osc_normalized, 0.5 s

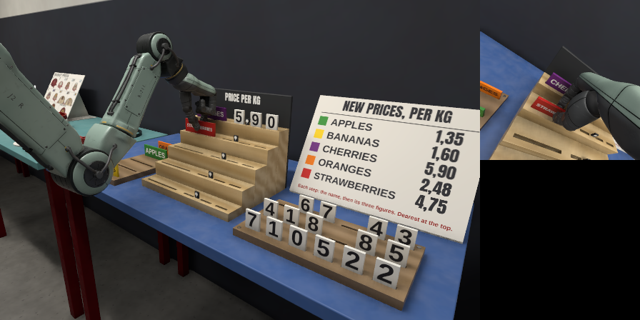R 642 208 172, 11 1 -99, 98 15 11, 0, tips 19 46 148, 22 67 150, 8 53 78, -13 51 69. Base. Camera 189 -633 369, 56 77 -31, 81 -58 2

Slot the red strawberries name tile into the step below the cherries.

[-0.006, -0.007, 0.058, 0.000, 0.000, 0.000, 0.95, 0.008, -0.046, 0.001, -0.006, 0.036, 0.001, 0.000, 0.000, 0.007, 0.000, 0.000, 0.000, 0.000, 0.000, 0.000]
